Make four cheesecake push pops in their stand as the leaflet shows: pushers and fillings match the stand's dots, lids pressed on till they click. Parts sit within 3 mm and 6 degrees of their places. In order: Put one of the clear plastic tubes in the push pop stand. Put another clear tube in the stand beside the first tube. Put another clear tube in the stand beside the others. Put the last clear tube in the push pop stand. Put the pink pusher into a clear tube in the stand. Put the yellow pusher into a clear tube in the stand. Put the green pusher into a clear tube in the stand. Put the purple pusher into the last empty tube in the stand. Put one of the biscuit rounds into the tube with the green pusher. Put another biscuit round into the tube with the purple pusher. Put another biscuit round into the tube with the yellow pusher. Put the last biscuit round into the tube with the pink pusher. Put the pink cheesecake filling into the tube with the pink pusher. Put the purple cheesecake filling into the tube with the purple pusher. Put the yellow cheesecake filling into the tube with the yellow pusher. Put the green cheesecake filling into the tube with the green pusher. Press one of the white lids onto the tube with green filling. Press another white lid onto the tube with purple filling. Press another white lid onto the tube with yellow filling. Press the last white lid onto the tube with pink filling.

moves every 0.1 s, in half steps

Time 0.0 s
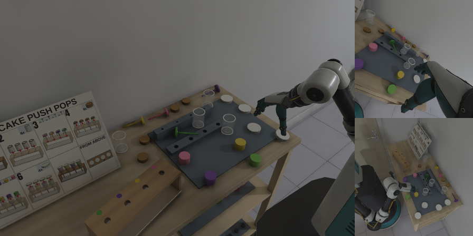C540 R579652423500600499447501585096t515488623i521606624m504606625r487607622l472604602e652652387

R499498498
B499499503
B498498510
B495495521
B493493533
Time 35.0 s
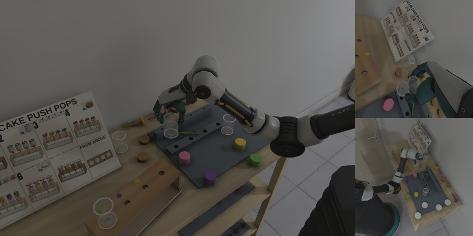C540 R494651421500600501403500523045t516513624i524572625m506573625r490543556l478542551e584643396

R460488406502474501500
R460490406502476501500
R460488407500478500500
R460490407500478500500t499511499m501493498
R458490407500480500500
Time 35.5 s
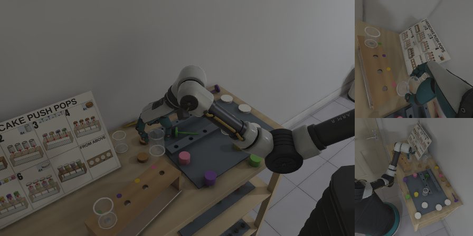C540 R484649399500600501400500503045t515513624i524571625m507573625r490543556l478542551e574640379

R457492409500482500500
R458492407500484500500
R460492407499488502500
R462494408
R463498412
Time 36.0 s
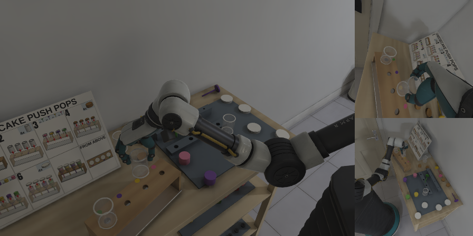C540 R473648377500600501400500493045t515513624i524571625m507573625r490543556l478542551e567633364

R465502419502498501500
R468508429
R473512440
R480520455
R486522469
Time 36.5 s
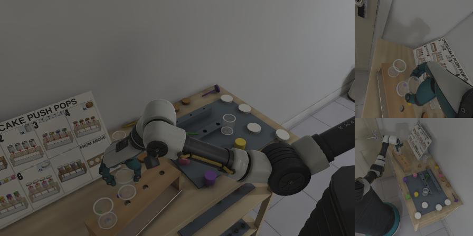C540 R466652362500600502400501492045t515513624i524571625m507573625r490543556l478542551e564627354

R495522482
R501516490t501511499i499496500m499493498
R504510495
hold
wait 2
R504498495
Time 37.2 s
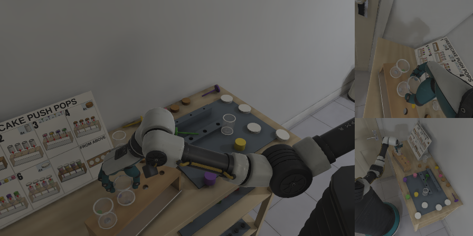C540 R465656361500600502400500492045t515513624i524572626m506573625r490543556l478542551e565628353

R504500493502500501500
R504504493504500501500
R504506495506500502500
R503508497
R503508497
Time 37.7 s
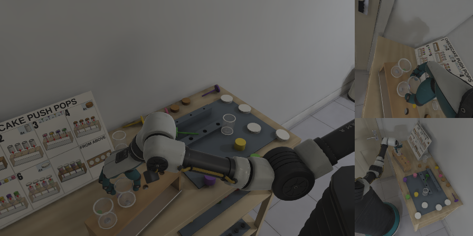C540 R465657360499600505400500492045t515513624i524572626m506573625r490543556l478542551e566629352

R502508499
R502508499
R502508499
R503508497
hold
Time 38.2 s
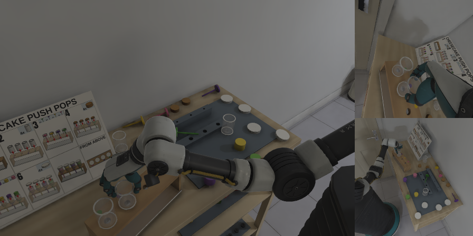C540 R466660360500600504400500492045t515513624i524572626m506573625r490543556l478542551e566630352

R501500498
R501498498
R502498499
hold
hold
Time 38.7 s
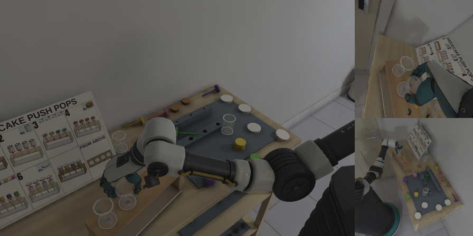C540 R466661360499600505400500492045t515513624i524572626m506573625r490543556l478542551e567630352

hold
Rt500509499i500497499m500495498
Rt500503500i500499500m500498500
Rt500499500i500501500m500501500
Rt500497500i500503500m500503500
Rt500495500i500505500m500505500
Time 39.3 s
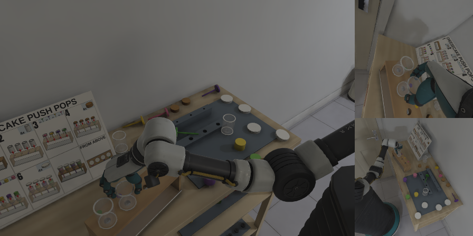C540 R466661360499600505400500492050t515510624i524574626m506575625r490543556l478542551e567630352

Rt500489500i500516500m500515500r500500503l500498504
Rt500494500m500512500r500499504l500499503
Rt500499500r500498507l501498506
Ri500502500r500499504l501499504
Rr500501503l500500503
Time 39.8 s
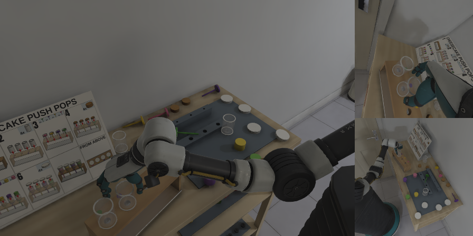C540 R466661360499600505400500492069t515505625i524589626m506588625r490542563l478540558e567630352

Rr500500502l500500502
Rr500500502
hold
Rr500499501l500500501
R501494498t500497500i500503500m500503500r500499501
R501486498
R502476499
R504464499
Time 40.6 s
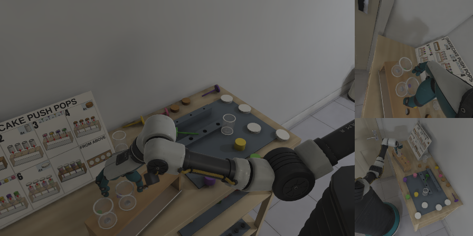C540 R465658360499600505400500492074t515502625i524591626m506591625r490540566l478539560e566629352

R509456505
R514448510
R524452524500502500500
R538462540
R553480557500506500500
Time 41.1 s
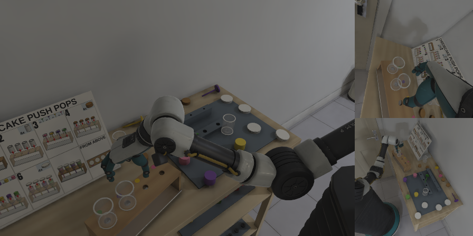C540 R471649367499600504400499493074t515502625i524591626m506591625r490540566l478539560e566630353

R558494566500514500500
R559502569498522499500
R560506567499526498500
R560508565501528498500
R559508565500530500500
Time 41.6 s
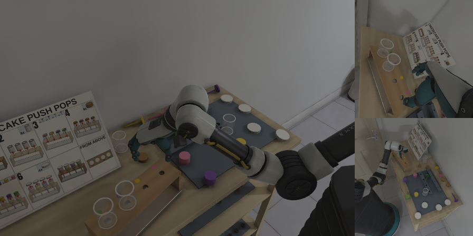C540 R485650383500600504401499513074t515502625i524591626m506591625r490540566l478539560e574640359

R557508564500532500500
R553510563500534500500
R551510560500534500500
R552510558498534499500
R551508556498534499500
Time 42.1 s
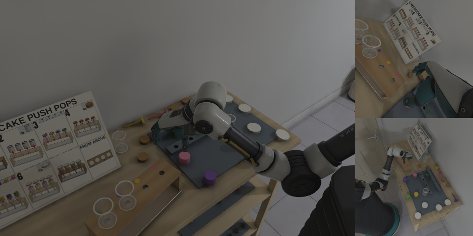C540 R498653399500600502409499541074t515502625i524591626m506591625r490540566l478539560e583648366

R551510554500536500500
R549510554500534500500
R550510552500534500500
R547510553500534500500
R548510551500534500500
